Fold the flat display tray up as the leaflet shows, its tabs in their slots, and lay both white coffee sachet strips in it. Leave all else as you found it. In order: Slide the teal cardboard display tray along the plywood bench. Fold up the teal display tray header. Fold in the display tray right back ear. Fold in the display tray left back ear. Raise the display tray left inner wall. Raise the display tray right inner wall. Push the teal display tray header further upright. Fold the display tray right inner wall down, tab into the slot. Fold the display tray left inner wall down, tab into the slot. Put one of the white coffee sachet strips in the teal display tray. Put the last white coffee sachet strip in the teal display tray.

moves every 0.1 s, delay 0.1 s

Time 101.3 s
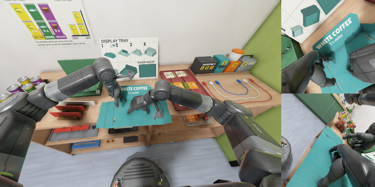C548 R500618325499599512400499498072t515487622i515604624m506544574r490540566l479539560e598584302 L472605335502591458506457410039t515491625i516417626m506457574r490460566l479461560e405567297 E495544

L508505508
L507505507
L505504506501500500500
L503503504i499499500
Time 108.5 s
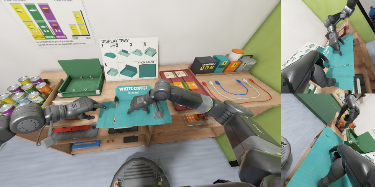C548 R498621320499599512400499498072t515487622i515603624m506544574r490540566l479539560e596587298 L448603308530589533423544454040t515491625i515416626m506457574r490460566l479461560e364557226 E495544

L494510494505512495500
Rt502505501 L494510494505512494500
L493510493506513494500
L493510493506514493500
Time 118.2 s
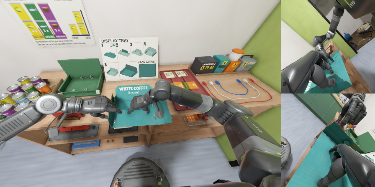C548 R498621320499599512400499498071t515487622i516603624m506544574r490540566l479539560e596586298 L469599305545588516412547492041t515492624i515416626m506457574r490460566l479461560e371578246 E495544

L506500501
L507501501t501497500
L507501501
L506501501
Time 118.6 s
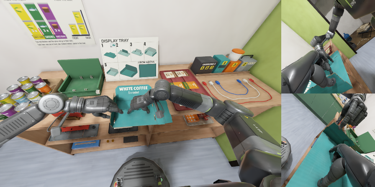C548 R498621320499599512400499498071t515487622i515603625m506544574r490540566l479539560e596586298 L471599305545588515412546492039t515490624i515416626m506457574r490460566l479461560e372579248 E495544

L506500501t500499500e501498504
L506500501
L506501501t501499500
L505501500500500500500
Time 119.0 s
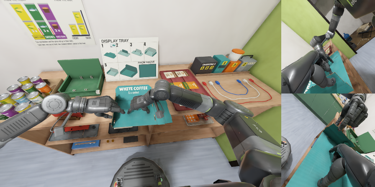C548 R498621320499599512400499498071t515487622i515603625m506544574r490540566l479539560e596586298 L473600305545588515412546492039t515490624i515416626m506457574r490460566l479461560e372579249 E495544

hold
L502500500
Lt502499501
hold
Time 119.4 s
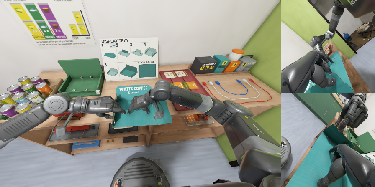C548 R498621320499599512400499498071t515487622i515603625m506544574r490540566l479539560e596587298 L474600305545588515412546493039t515490624i515416626m506457574r490460566l479461560e373579250 E495544

hold
Lt502500500
hold
Lt502500500
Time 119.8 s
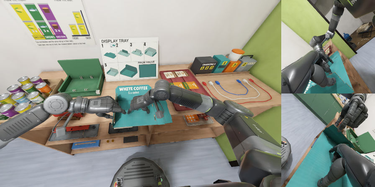C548 R498621320499599512400499498071t515487622i515603625m506544574r490540566l479539560e596587298 L474600305545588515412546493040t516491625i515416626m506457574r490460566l479461560e373579250 E495544

hold
hold
hold
Lt502499500
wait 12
Lt502499499
hold
hold
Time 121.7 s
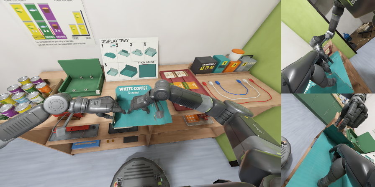C547 R500618325499599512400499498071t515487622i515603625m506544574r490540566l479539560e598584303 L476597310545588515412546493040t517491624i515416626m506457574r490460566l479461560e374577255 E495544

hold
Lt501498500
hold
Lt501497501
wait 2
Lt501497500
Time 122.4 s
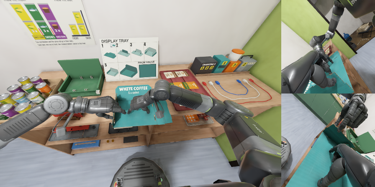C547 R500618325499599512400499498071t515487622i515603625m506544574r490540566l479539560e598584302 L476597310545588515412546493040t517491624i515416626m506457574r490460566l479461560e374577255 E495544

hold
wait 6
L500500501499500504500t500499500i500503499
L499501501499500508500t499500500
L499501501499500510500t498500500i499504500
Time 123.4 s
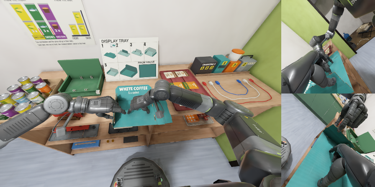C548 R498621320499599512400499498071t515487622i515603625m506544574r490540566l479539560e596587298 L474600305541590514410542492038t517490624i515418625m506457574r490460566l479461560e373578251 E495544

L498501501499500510500i499505500
L498502502499500510500t499500500i500505500
L498502502499500510500i500505500
L499502502499500510500i500505500
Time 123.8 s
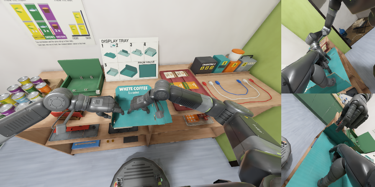C547 R500618325499599512400499498071t515487622i515603625m506544574r490540566l479539560e598584303 L474599310528595513405529492036t516491624i515423625m506457574r490460566l479461560e376574261 E495544

L498501501499500510500i500504500
L499501501499500510500i500505500
L498501502499500510500i500504500
L498501502499500510500i500504500
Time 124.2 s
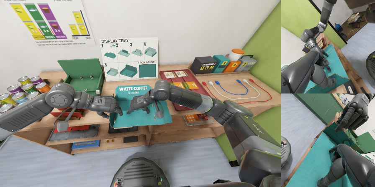C547 R500618325499599512400499498071t515487622i515603625m506544574r490540566l479539560e598584303 L473599310517598512402518492034t516491624i515428625m506457574r490460566l479461560e377573265 E495544

L498502502499500510500i500505500
Ri502489503 L498502501499500510500
L498502501500500510500i500505500
L498501501499500510500i500505500
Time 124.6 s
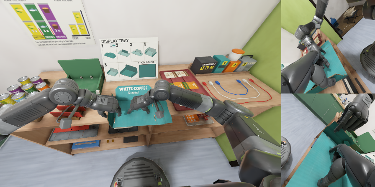C548 R500618325499599512400499498071t515487622i515603625m506544574r490540566l479539560e598584303 L471600311504599511400505491031t516491624i515433625m507457574r490460566l479461560e380571270 E495544

L498501501499500510500i500505500
L498501501499500510500i500505500
L498502501499500510500i500505500
L498502501499500510500i501505500
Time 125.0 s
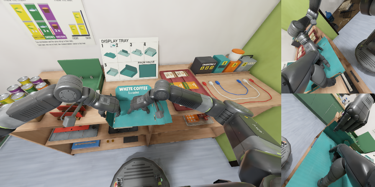C548 R500618325499599512400499498071t515487622i516603625m506544574r490540566l479539560e598584302 L469601311491599510401491491028t516491624i515439625m507457574r490460566l479461560e383570276 E495544

L498502501499500509500i501505500
Ri501490502 L499501501500500506500i501505500
Li500505500
Li500505500
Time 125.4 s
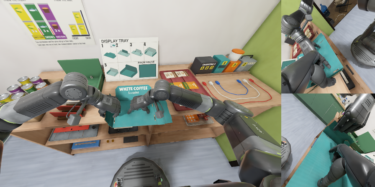C548 R500618325499599512400499498071t515487622i515603624m506544574r490540566l479539560e598584302 L468602311480598509402481491025t516491624i516445626m507457574r490460566l479461560e385569279 E495544

Lt500489499i501507497m500500499r500500499
Ri501489503 Lt501477497i503516492m500500497r500500497l500500498
Ri501488503 Lt502467494i505523486l501500497
Lt502471492i504520487m500500497r500500497
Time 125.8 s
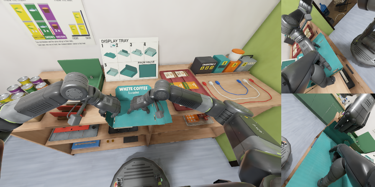C548 R500618325499599512400499498071t515487622i515603625m506544574r490540566l479539560e598584302 L468602311480598509402481491000t516474623i519460619m507457572r490460564l479461558e385569279 E495544

Lt502476493i503515492m500500497r500500497l501499497
Lt502477492i504518491m500500497r500500497
Lt502476492i504519489m500500497r500500497l500500498
Lt502473491i504520487m500500497r500500497l500500498
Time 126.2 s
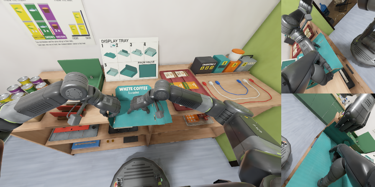C548 R500618325499599512400499498071t515487622i515603624m506544574r490540566l479539560e598584302 L468601311480598509402481491000t516473623i519462620m507457568r490460561l479460555e385569279 E495544

Lt503472490i505520486m500500497l500500498
Lm500500497r500499497l500499498
hold
Li504519487m500499498l500499498
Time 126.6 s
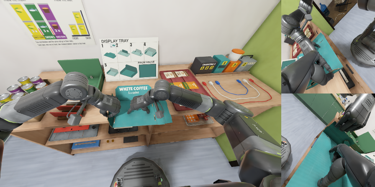C547 R500618325499599512400499498071t515487622i515603624m506544574r490540566l479539560e598584303 L468601311480598509402481491000t516474624i519462620m507456564r490459557l478459552e385569279 E495544

hold
Lm500499498r499499499l500499499
hold
hold
Lt503471489r500498499
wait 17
Ri502488503
hold
hold
hold
hold
hold
hold
hold
hold
hold
L501501500500500501500
L501502501499500504500
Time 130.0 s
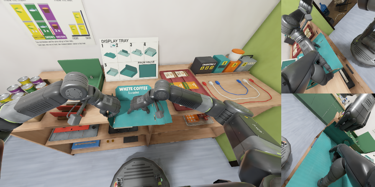C548 R500618325499599512400499498071t515487622i515603625m506544574r490540566l479539560e598584303 L468601311480598509402481491000t516474623i519462620m507455563r490457556l478458551e385569279 E495544

L502502501499499507500
Ri501488503 L503503501499498509500
L503503501499498510500
L503504501499499510500
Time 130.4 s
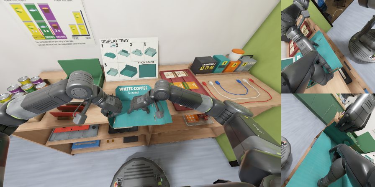C547 R500618325499599512400499498071t515487622i515603625m506544574r490540566l479539560e598584303 L469602311469595507405470489000t516473623i519462620m507455563r490457556l478458551e389567285 E495544

L502504501499499510500
L501505501499499510500
L501505501499499510500
L500506501499499508500
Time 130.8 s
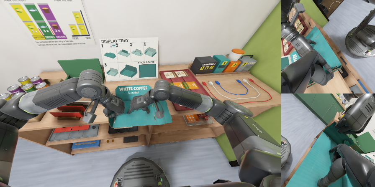C547 R500618325499599512400499498071t515487622i515603625m506544574r490540566l479539560e598584303 L469603311457590506410458488000t516474623i519463620m507455563r490457556l478458551e395566290 E495544

L499506500499499507500
R502509499 L498508500499500505500
L497509500500500505500
L497509500500500504500
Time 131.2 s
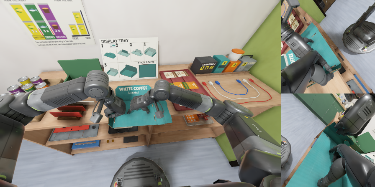C547 R500618325499599512400499498071t515488622i515603625m506544574r490540566l479539560e598584303 L468604312450587505414451488000t516475624i519464619m507455563r490457556l478458551e397565293 E495544

L497509500499500503500t504469489i504516489
Ri501489503 L498509500499500502500
L498510500
Ri501489502 L498510500
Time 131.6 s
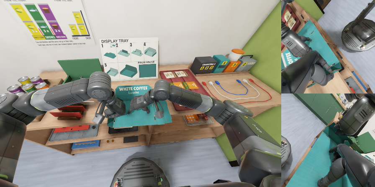C547 R500618325499599512400500498070t515488622i515602625m506544574r490540566l479539560e598584303 L467606312447585505416448487000t516475624i519464619m507455563r490457556l478458551e398565293 E495544

Ri502491502 L498510500499500500500
L499509500
Ri502491502 L499508500
L499507500500500500500
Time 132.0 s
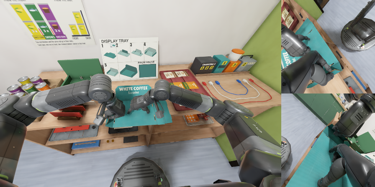C547 R500618325499599512400499498070t515488622i515602625m506544574r490540566l479539560e598584303 L467608311446584504416447487001t516475624i519464620m507455563r490457556l478458551e398567293 E495544

Ri501490502 L499507500
L499507500
Ri501489503 L499507500
L500507500
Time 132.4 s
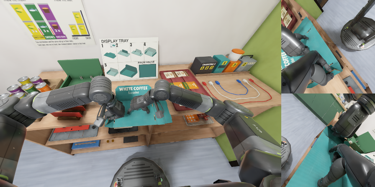C547 R500618325499599512400499498070t515488622i515602625m506544574r490540566l479539560e598584303 L466610311446584504417446487001t516475624i519463620m507455563r490457556l478458551e397567292 E495544

L500507500
hold
hold
hold
